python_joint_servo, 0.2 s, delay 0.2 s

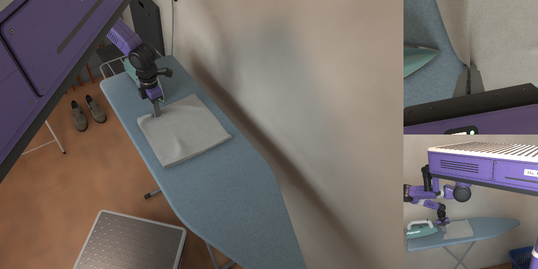R joints -32 91 136 132 120 51 117, 560 -113 896, -9 -9 -99, -70 -70 12, 4. Torso joints 559. Camera -186 -484 1814, 59 15 -79, 23 -97 -1
arm.servo_j([-0.550, 1.580, 2.365, 2.306, 2.096, 0.895, 2.042])
arm.gripper.move(0.004)
torso.move(0.559)

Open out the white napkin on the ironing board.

arm.servo_j([-0.487, 1.568, 2.360, 2.344, 2.193, 1.049, 1.897])
arm.gripper.move(0.026)
